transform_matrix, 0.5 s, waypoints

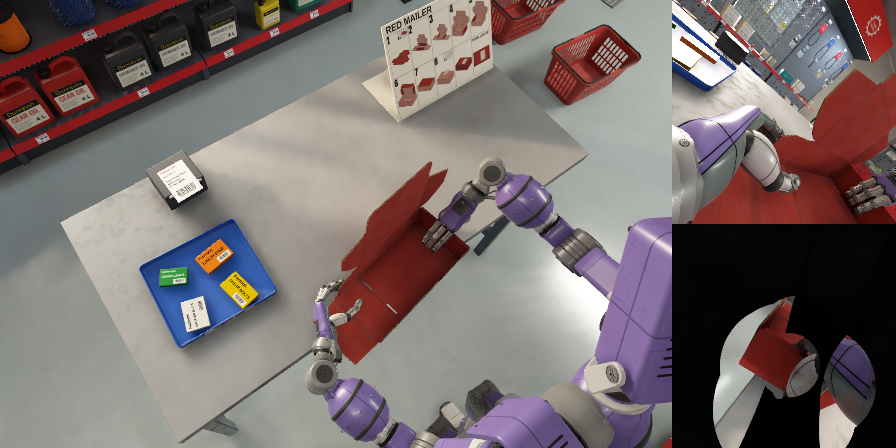R 499 -140 31, -2 13 -99, -15 98 14, 96, tips 15 -12 123, 21 104 125, 4 106 126, -12 107 122. L 513 186 49, 14 -97 -18, -99 -15 0, 52, tips 15 -14 124, 21 -80 126, 4 -81 125, -12 -81 122. Base. Camera 266 486 1235, 32 -29 -90, -58 -81 6
right matrix: -0.988 -0.153 -0.023 0.499 -0.155 0.979 0.134 -0.140 0.002 0.136 -0.991 0.031; gripper: 0.096; thumb: 0.015 -0.012 0.123; index: 0.021 0.104 0.125; middle: 0.004 0.106 0.126; ring: -0.012 0.107 0.122
left matrix: 0.023 -0.989 0.144 0.513 -0.177 -0.146 -0.973 0.186 0.984 -0.003 -0.178 0.049; gripper: 0.052; thumb: 0.015 -0.014 0.124; index: 0.021 -0.080 0.126; middle: 0.004 -0.081 0.125; ring: -0.012 -0.081 0.122
base: 0.000 0.000 0.000

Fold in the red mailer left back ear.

right matrix: -0.988 -0.154 -0.013 0.506 -0.155 0.985 0.080 -0.129 0.000 0.081 -0.997 0.026; thumb: 0.015 -0.013 0.123; index: 0.021 0.106 0.125; ring: -0.012 0.106 0.122
left middle: 0.004 -0.080 0.125
